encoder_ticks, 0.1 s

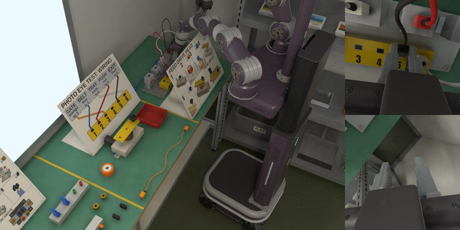R joints 7 26 22 83 -6 28 -66, 574 -261 269, 34 -9 -94, 83 -43 35, 40. L joints -28 68 18 44 -12 40 44, 586 -55 81, 21 4 -98, 14 -99 0, 17. Torso joints 810. Base. Camera -381 1376 1456, 39 -56 -73, -82 -58 1
2125,2347,2303,2994,1984,2361,1299,40,1731,2824,2251,2549,1914,2507,2553,17,810,0,0,2048

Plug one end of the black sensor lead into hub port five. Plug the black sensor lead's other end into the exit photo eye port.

2125,2347,2303,2994,1984,2361,1299,40,1729,2828,2255,2549,1912,2497,2558,0,810,0,0,2048
